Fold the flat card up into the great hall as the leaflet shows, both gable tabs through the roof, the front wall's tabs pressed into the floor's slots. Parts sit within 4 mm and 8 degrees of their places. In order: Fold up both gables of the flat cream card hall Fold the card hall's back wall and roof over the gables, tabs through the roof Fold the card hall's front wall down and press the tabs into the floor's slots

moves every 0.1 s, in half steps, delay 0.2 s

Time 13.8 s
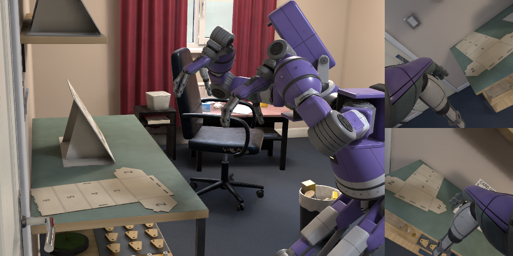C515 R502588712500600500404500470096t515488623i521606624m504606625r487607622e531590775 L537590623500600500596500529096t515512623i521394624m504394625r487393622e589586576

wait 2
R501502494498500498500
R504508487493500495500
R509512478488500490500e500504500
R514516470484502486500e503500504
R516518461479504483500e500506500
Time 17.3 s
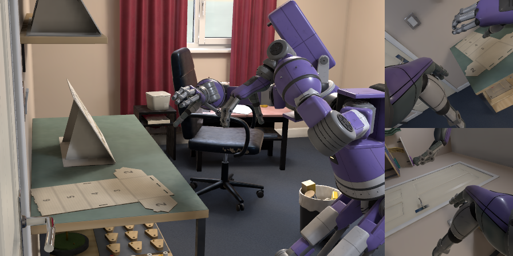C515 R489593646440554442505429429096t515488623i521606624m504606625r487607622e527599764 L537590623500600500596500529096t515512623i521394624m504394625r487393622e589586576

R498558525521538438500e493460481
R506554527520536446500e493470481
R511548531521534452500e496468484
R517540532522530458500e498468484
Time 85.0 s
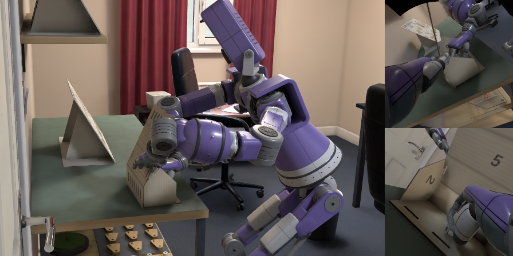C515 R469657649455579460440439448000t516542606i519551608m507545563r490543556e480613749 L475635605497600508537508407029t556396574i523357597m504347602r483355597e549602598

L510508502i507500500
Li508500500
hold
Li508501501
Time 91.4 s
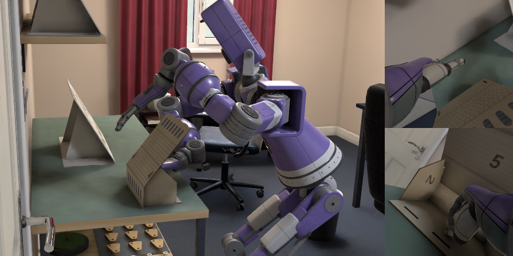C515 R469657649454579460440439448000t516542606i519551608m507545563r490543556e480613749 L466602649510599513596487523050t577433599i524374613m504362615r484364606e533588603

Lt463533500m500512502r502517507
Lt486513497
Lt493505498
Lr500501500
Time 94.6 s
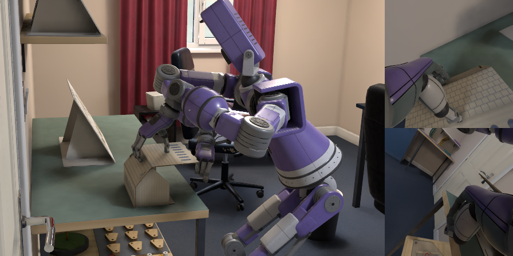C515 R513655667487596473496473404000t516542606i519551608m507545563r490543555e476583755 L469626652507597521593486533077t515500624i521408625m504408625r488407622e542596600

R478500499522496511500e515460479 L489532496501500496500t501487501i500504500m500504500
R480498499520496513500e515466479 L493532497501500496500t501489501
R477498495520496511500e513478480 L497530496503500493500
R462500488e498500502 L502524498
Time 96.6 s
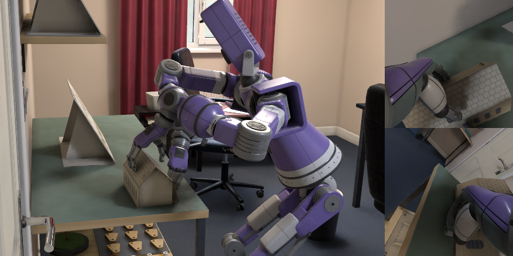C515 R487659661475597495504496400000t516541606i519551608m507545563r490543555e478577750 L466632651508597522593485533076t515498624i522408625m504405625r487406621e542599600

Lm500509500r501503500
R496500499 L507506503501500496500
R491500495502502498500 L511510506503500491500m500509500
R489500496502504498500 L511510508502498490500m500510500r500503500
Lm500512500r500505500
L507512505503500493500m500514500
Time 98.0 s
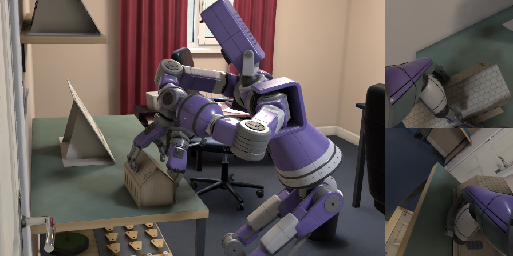C515 R486659660476597496502497400000t516541606i519551608m507545563r490542554e478577749 L466632651510597522593483533076t515498624i520408625m504405625r488407622e541599600

R492506499
R494506499
R494506499 Lm500518499r500504500
hold
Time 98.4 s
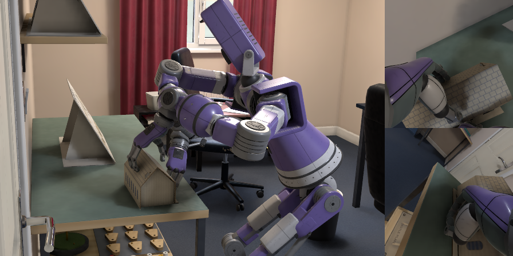C515 R486659660476597496503496400000t516541606i519551608m507545563r490542554e478578749 L466632651510597522593483533076t515498624i521409625m504406625r488408622e541599600

hold
L509518507501502506500m500519499
L509522509496502517500
L509524509495502517500m501518499r500502500
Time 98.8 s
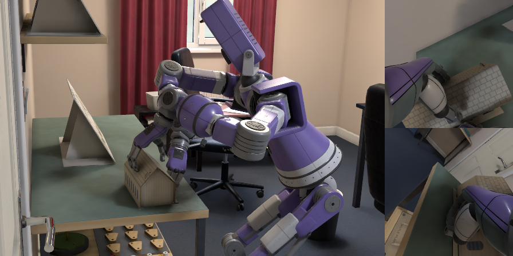C515 R486659660475597496503496400000t516541606i519551608m507545563r490542554e478578749 L466632651510597522593483533076t515498624i521409625m504406625r487408622e541599600

L507526507496502515500
L505526505496500515500r500501500
R492506499 L505528505498500512500r501500500
L505528503m501514499r500499500
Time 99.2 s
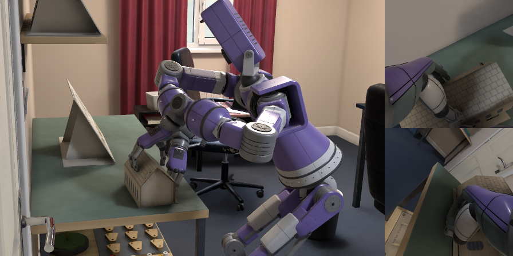C515 R486659660475597496502496400000t516541606i519551608m507545563r490542554e478578749 L466634651495599516595500533074t515498624i521409625m503410625r487411622e546600599

L503530504502502498500t499497501m501512499r500498500
L501532504r500497500
L503534506t499495501m501511500
R490502498 L503534506t498493501m501510500
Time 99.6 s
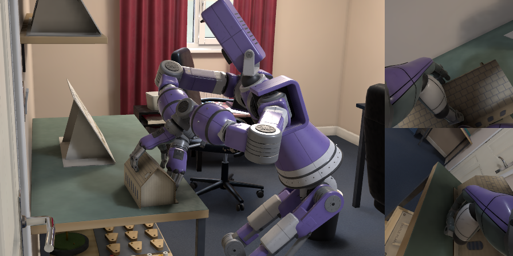C515 R486660660475597496502496400000t516541606i519551608m507545563r490542554e478578749 L466635651487598514594508532076t516501624i521409625m504412625r488410622e549600598

Lt498492501m501509500
Lt498492501
Lt498491501m501509501
R492502499 Lm501509501
R498500500 L500536502t498490501m501509501
R507498505 L498538502m501509501
R518494513 L498536502t498489501
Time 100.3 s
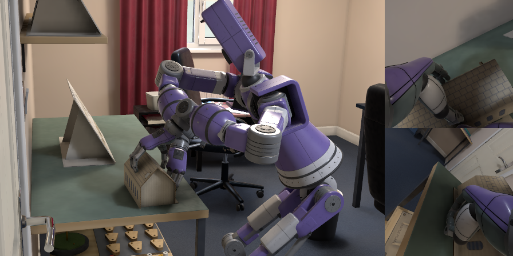C515 R486660660475597496502496400000t516541606i519551608m507545563r490542554e478578749 L466636651487598514594508532077t515501624i521409625m504410625r488408622e548601598

R527492518 Lt498488502m500509501
R518496511500500498500 Lt498487502
Lt498486502m499509501
Lt498485501
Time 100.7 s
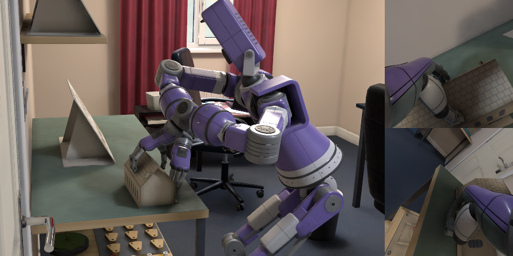C515 R489659662476597496502497400000t516541606i519551608m507545563r490543555e477578751 L466636651487598514594507532078t515502624i521409625m505409625r488408622e548601598

Lt499484501
Lt499484501
Lt499483501
R496502499
R493504497 Lt499482501
Lm499510500
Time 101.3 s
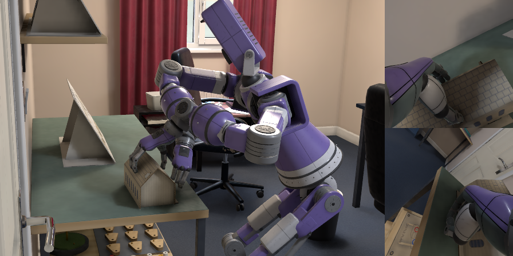C515 R491658663476597496502497400000t516541606i519551608m507545563r490543555e477578752 L466636651488598515595507532078t515502624i521409625m504408626r488407622e548601598

Lt499481501
Lt499480501
Lr500501500
R495490517t502505497i501495496m500500501r500500501 L498514500t499486503i500494501m499504501r500494500
R487468548t501493502i499508501m500498503r500498505 L500480500t499492503i500490500m499496501r500489500
R483452571t499478506i497522503m500500506r500497507e503446572 L499446494t499499502i500491500m499492501r500487500
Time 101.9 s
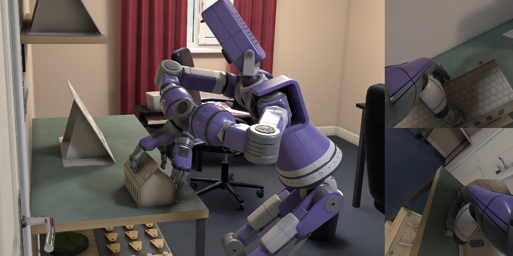C515 R490659663476597496502497400000t516541606i519551608m507545563r490543555e477578751 L466636651488598515595507532078t514501624i521408625m504408625r488407622e548601598

R484450579t497473504i496526503m500499506r500499505e510438579 L504422485t500506499i500493498m500489500r500492500
R484448579t498481501i497520501m499500506r500499506 L508416472t501514497i500496499m501491499
R482446578t500491499m499500506 L510420462t501513497m501495499
R485460561m500500504 L509424456t501510498
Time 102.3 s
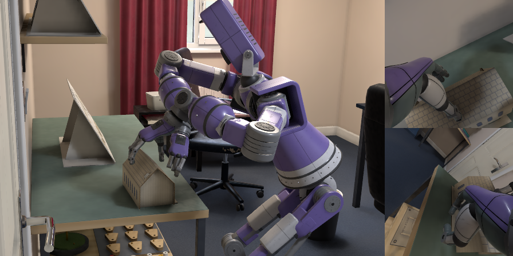C515 R487651674476597496502496400013t516527610i517566610m507544568r490540561e478569766 L466629650489598515595506532083t513497627i521398625m503401627r488394622e548598598

R496482527i500501500 L512428458
R499496506 L509442466e516478496
L504476485
hold
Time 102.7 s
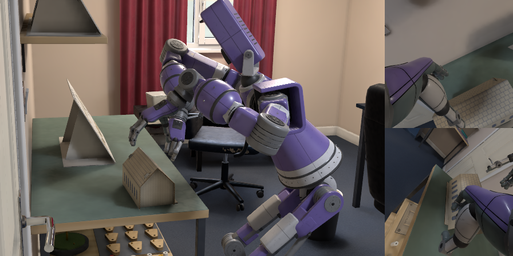C515 R484642688476597496502496400033t515514610i515580610m506543574r490540566e482560779 L469609641488598515594506532096t515512623i521394624m504394626r488393622e552593597

hold
L500500500
hold
hold
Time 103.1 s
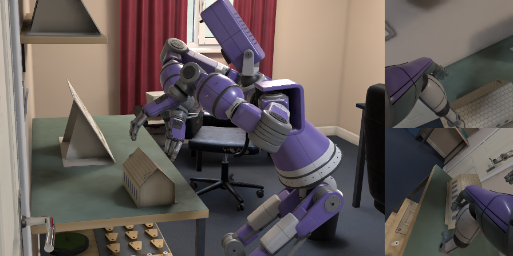C515 R484642688476597496502497400033t515514610i515580610m506543574r490540566e482560779 L469606639489598515595506532096t515512623i521394624m504394626r488393622e553591597

R502500502 L500498500
hold
hold
hold
R500500500
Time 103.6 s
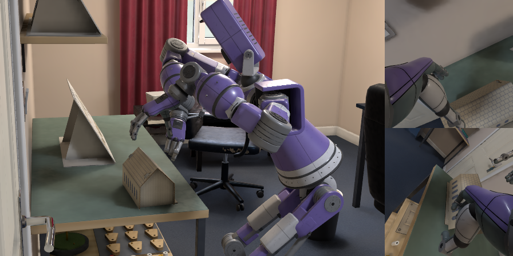C515 R485642689476597496502497400033t515514610i515580610m506543574r490540566e482560779 L470606639489598515594506532096t515512623i521394624m504394626r488393622e553591597

hold
hold
hold
hold
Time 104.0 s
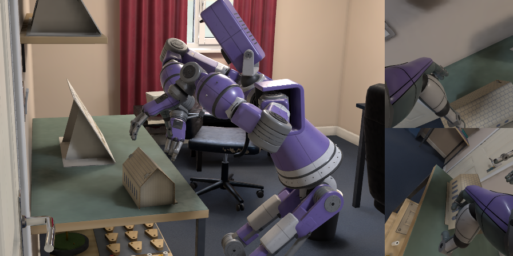C515 R485642689476597496502497400033t515514610i515580610m506543574r490540566e482560779 L469606639489598515594506532096t515512623i521394624m504394626r488393622e553591597

hold
hold
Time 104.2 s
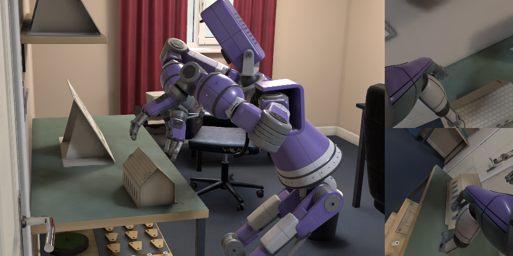C515 R485642689476597496502497400033t515514610i515580610m506543574r490540566e482560779 L469606639489598515594506532096t515512623i521394624m504394626r488393622e553591597

hold
hold
hold
hold
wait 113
done
